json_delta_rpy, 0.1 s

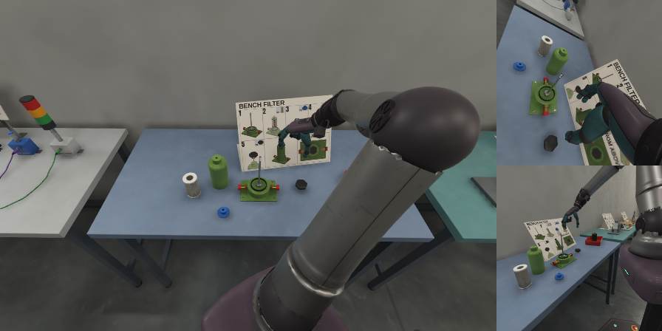R 434 -287 225, 0 0 -100, 88 48 0, 73, tips 15 3 124, 24 91 126, 6 91 125, -10 40 66, -21 39 59. Base. Camera 12 115 742, 60 -32 -73, -47 -88 0

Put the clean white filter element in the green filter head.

{"arm": {"position": {"x": 9.2, "y": 21.6, "z": 2.8}, "rotation": {"roll": 0.0, "pitch": 0.0, "yaw": 1.9}}}
